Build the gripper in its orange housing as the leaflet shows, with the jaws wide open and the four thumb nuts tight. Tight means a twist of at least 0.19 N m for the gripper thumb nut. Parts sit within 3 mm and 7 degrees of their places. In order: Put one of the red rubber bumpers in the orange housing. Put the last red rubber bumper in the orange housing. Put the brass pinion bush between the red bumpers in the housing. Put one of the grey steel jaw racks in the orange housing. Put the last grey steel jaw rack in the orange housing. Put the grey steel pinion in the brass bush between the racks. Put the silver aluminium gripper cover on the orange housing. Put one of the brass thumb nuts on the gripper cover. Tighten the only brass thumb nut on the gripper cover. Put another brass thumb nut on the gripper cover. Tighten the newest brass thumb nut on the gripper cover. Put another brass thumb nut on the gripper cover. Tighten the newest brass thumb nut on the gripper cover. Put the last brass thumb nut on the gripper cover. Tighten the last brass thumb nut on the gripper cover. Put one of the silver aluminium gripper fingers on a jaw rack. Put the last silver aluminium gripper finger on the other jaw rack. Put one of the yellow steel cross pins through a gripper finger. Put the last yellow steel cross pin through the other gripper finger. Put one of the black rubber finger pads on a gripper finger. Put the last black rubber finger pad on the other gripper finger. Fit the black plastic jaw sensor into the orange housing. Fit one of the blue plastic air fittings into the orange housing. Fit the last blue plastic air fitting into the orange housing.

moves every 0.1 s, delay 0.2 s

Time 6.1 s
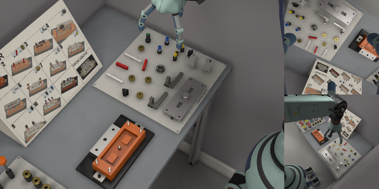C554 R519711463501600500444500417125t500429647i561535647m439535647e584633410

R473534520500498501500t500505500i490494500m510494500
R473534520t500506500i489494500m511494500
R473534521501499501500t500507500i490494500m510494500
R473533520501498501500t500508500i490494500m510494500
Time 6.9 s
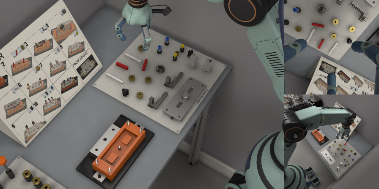C554 R496739480500600500448500414078t500447647i538522647m462522647e560654429

R476530518t500512500i489494500m511494500
R482524514501499500500t500512500i490494500m510494500
R487516509t500512500i495497500m505497500
R493508504t500512500i496498500m504498500
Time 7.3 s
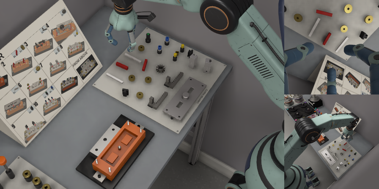C554 R486753488500600499450500414050t500461647i526515647m474515647e550669436

R498503501500500501500t500503499i495497498m505497498
Rt500513495i480488490m520488490
Rt500504499i495497498m505497498
Rt500515495i485492492m515492492
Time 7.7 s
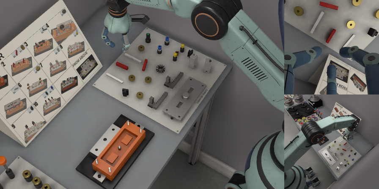C554 R483756490500600500450500413031t500472646i519511646m481511646e549672437

R500501500t500498503i511506505m489506505
R500507500
R500515500
R500526500i505503502m495503502
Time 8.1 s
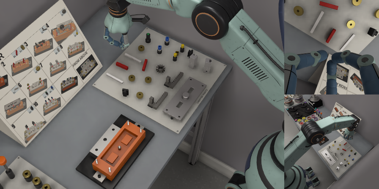C554 R483756490500600500450500413015t500481645i512507643m488507643e549672438

R500534500501500500500
R500537500
R500536500
R500529500
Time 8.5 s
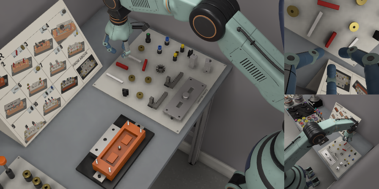C554 R483768490500600500450500413030t500477647i520511646m480511646e547677439

R500520500
R500510499
hold
R500500500
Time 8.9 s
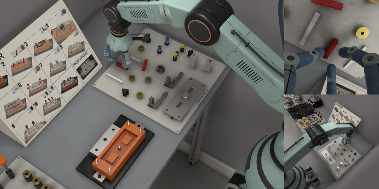C554 R483779490500600500450500413030t500477647i520511646m480511647e545681440

hold
R500501500
R500505500
R501509500500500499500
R501511500
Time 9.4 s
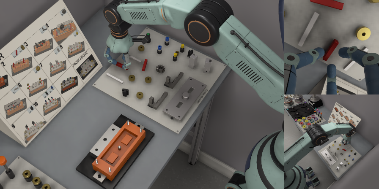C554 R483780489500600501450501413030t500477647i520511646m480511647e545681440

R500510500
hold
hold
R500500500
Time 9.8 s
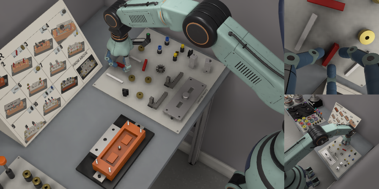C554 R484784489501600500450501413030t500477647i520511646m480511647e544684441

hold
Rt500506500i495497500m505497500
Rt500502499i498499499m502499499
Rt500506498i493496497m507496497
Rt500505500i496498500m504498500
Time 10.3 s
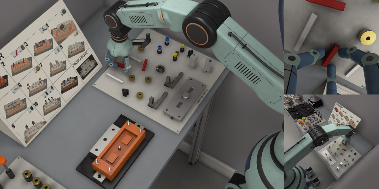C554 R483784489501600501450501413024t500480647i517510646m482510646e544684441

Rt500503501i498499501m502499501
Rt500503501i499499502m501499502
Rt500504500i497498500m503498500
Rt500502499i498499499m502499499
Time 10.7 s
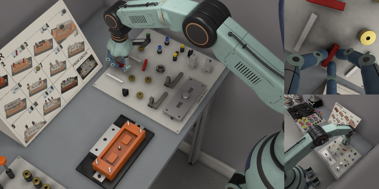C554 R483784489501600501450501413017t500484647i514508647m486508647e544684441

Rt500504497i494497496m506497496
Rt500505497i494496496m506496496
Rt500506498
hold
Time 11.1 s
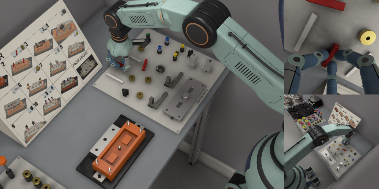C554 R483784489501600501450501413011t500485646i510507645m489507645e544684441

Ri497497499m503497499
hold
hold
R500492500
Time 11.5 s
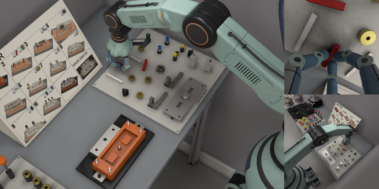C554 R483784489501600501450501413009t500486647i510507645m491507645e544684441

R500483499
R500471494
R501463485499501500500
R503463469
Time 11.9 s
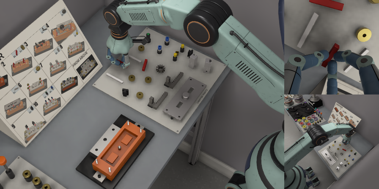C554 R483777488501600501450501413009t500486647i509507645m491507645e546679439

R506469454500501500500
R507481445500502500500
R507490440
R507496439499501499500
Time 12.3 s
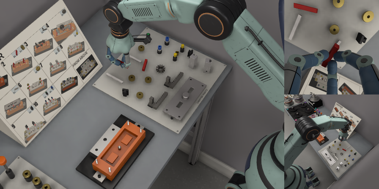C554 R486764470500600501448501414009t500486647i509507645m491507645e551662428

R507497438499502499500
R507498438
R507498438499501500500
R507499439499501500500
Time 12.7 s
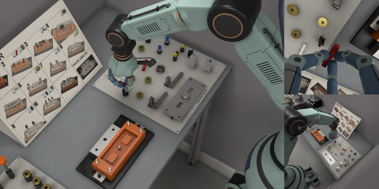C554 R489763443500600501446501416009t500486647i509507645m491507645e555651415

R507501439
R506508446499501499500
R505514455499502499500
R503518473
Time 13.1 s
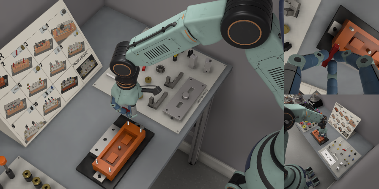C554 R492764418500600501445501416009t500486647i509507645m491507645e557646404

R501518488
R500512497
R500504500
hold
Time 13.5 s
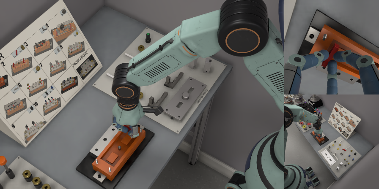C554 R493771410501600500444501417009t500486647i509507645m491507645e554648402

hold
R500503500505500498500
R499506500509500496500
R499505499507499497500
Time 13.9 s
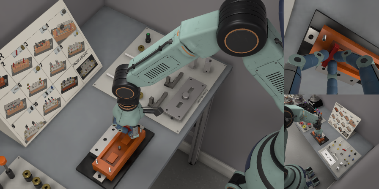C554 R493771410502600503444503417009t500486647i509507645m491507645e554648401

hold
hold
hold
R500500500501501499500
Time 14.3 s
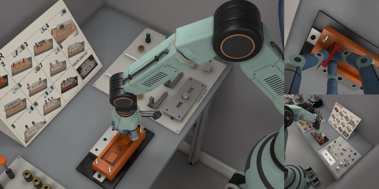C554 R493772411505599509445510417009t500486647i509507645m491507645e552649400

R499501499502501498500
R499502499
R500503500
R501503501
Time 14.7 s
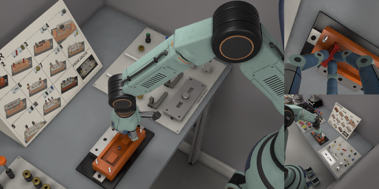C554 R493773410507599511445513418009t500486647i509507645m491507645e551650399

R501503501
hold
R500501500
hold
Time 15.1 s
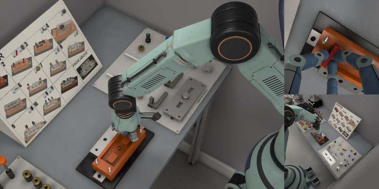C554 R493774411507599511445512418009t500486647i509507645m491507645e550651400

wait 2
Rt500502498i500498499m500498499
Rt500498499i504501501m496501501
Rt500495500i507503502m493503502
Ri508503502m492503502
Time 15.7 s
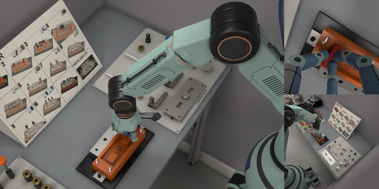C554 R493774411507599511445512418010t500485646i510507645m490507645e550651400

hold
Ri502501500m498501500
hold
hold
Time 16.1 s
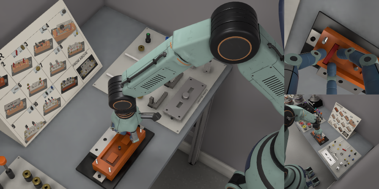C554 R493774411507599511445512418024t500481647i517510647m483510647e550651400

R500492501500502500500t500496500i503502500m497502500
R501484502500506501500
R502480509500517502500
R503480518501530503500
R504485527501539504500
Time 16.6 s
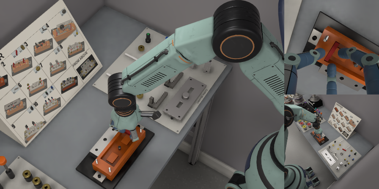C554 R493770411506599510438512422029t500477647i519512646m481511646e554648400

R506491533501546505500
R506495536502548505500
R506498535502547504500
R506500535501548504500
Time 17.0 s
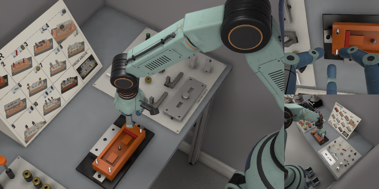C554 R495764424505600508404507472031t500477647i520512646m480512646e557646405

R506501535501549504500
R506501534501549504500
R506501533502548504500
R505501533502548504500
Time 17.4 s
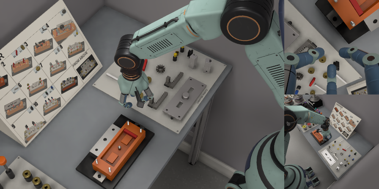C554 R498764439505600506410502544031t500477647i520512646m480512646e558647412

R505501532501549504500
R506501532500549503500
R506501532501548503500
R506501532501548503500
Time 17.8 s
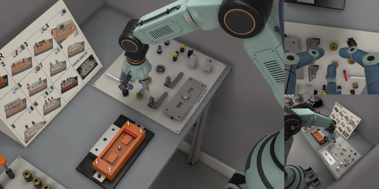C554 R500764453504600505463497593031t500477647i520512646m480512646e559649419

R506501532501548503500
R506502532500548502500
R506502533500549502500
R505504533500549502500
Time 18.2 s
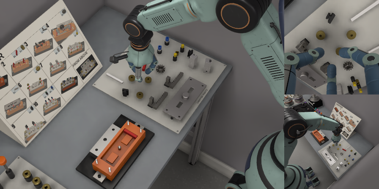C554 R502765467503600503534496594031t500477647i520512646m480512646e559652425

R505505532500549502500
R505509531500549502500
R506513530500548501500
R505520525500545501500
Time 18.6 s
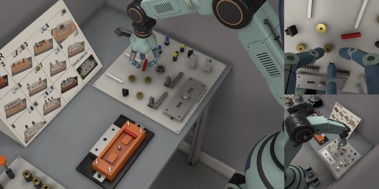C554 R505767481502600501589498546031t500477647i520512646m480512646e559658433

R503525519500538501500
R502524511501526501500
R501520504501514500500
R500511501500506500500
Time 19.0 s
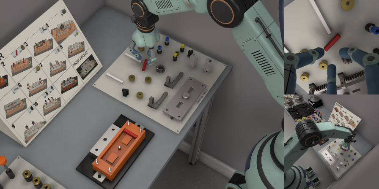C554 R507776491501600499599499486031t500477647i520512646m480512646e557665440

R500504500500502500500
hold
hold
R499504500
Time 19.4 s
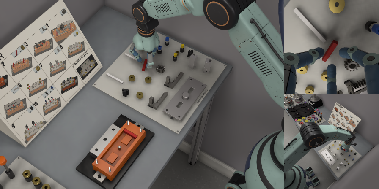C554 R507780491501600500597499477031t500477647i520512646m480512646e556667441

R499509500500500501500
R500511500
R501510500
R500506500
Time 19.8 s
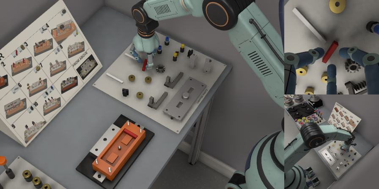C554 R506782491500600500597500477031t500477647i520512646m480512646e556668441

hold
hold
hold
Rt500511500i491494500m509494500
Rt500503499i497498499m503498499
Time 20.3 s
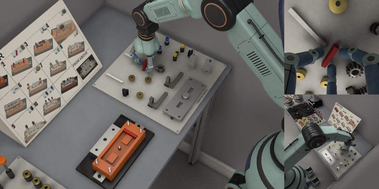C554 R506784491500600500597500477031t500477647i520512646m480512646e555669442

Rt500503500i497498500m503498500
Rt500505500i496497500m504498500
Rt500504500i497498500m503498500
Rt500505500i496498500m504498500
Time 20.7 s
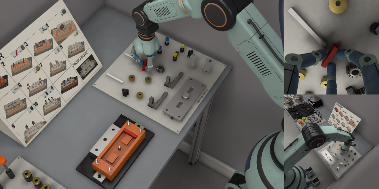C554 R506784491500600500597500477020t500482646i516509646m484509646e555669442

Rt500502498i497498498m503498498
Rt500505497i494496496m506496496
hold
Rt500506498i496496498m504496498
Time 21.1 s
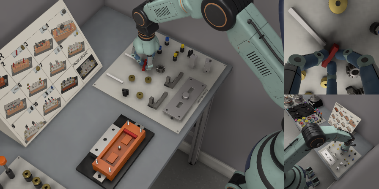C554 R506784491500600500597500477014t500485647i513508647m487508647e555669442

Ri496497499m503497499
hold
Rm503497498
R500496500
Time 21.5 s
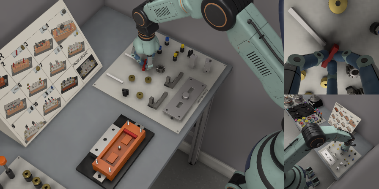C554 R506784491500600500597500477010t500486646i510507645m490507645e555669442

R500488499500499500500
R499477496500496500500
R497466490500493500500
R494462478500489500500
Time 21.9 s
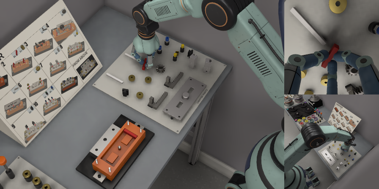C554 R506782491500600500597500478009t500486646i509507645m491507645e556668441

R489466461500484500500
R485476449500481499500i497496498
R483487442500481499500
R483495441499481499500
